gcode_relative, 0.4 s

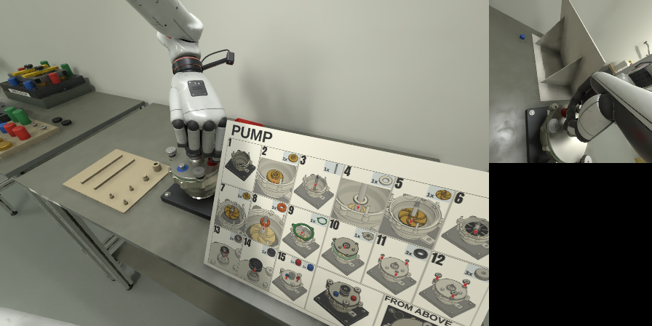R 536 -42 991, -11 8 -99, -83 -56 5, 0, tips 24 58 153, 27 72 154, 9 64 89, -14 60 80, -31 59 72. Camera 136 -216 1321, 76 17 -63, 18 -98 -5

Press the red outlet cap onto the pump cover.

G91 G1 X0.9 Y0.0 Z4.1
M100 (thumb) -0.4 -5.9 3.8
M100 (index) -1.3 4.6 3.8
M100 (ring) -0.9 1.2 -1.0
